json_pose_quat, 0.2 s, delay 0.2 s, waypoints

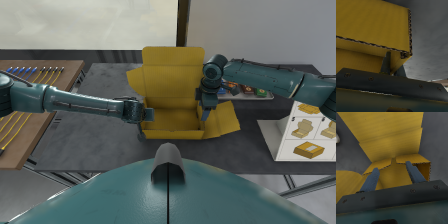R 492 -143 85, 1 0 -100, -100 1 -1, 68. L 494 106 40, 54 -1 -84, 1 100 0, 9. Base. Head 0 52. Camera 103 0 564, 62 0 -78, 0 -100 0
{"right": {"position": [0.492, -0.143, 0.085], "rotation": [0.005, -0.705, 0.709, -0.005], "gripper": 0.068}, "left": {"position": [0.494, 0.106, 0.040], "rotation": [0.280, 0.007, 0.960, -0.002], "gripper": 0.009}, "base": [0.000, 0.000, 0.000], "head": [0.001, 0.900]}

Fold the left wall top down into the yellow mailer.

{"right": {"position": [0.491, -0.143, 0.077], "rotation": [0.002, -0.705, 0.709, -0.004], "gripper": 0.067}, "left": {"position": [0.496, 0.106, 0.016], "rotation": [0.277, 0.006, 0.961, 0.000]}, "base": [-0.001, 0.000, 0.000], "head": [0.003, 0.898]}
